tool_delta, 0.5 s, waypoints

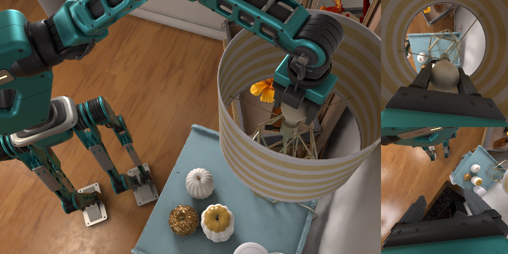R -425 452 271, 0 100 0, 94 0 35, 94. L 143 651 351, 0 100 0, 80 0 -60, 59. Camera 1809, -9 89 44, 99 10 0

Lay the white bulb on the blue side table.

L494488392498494502496
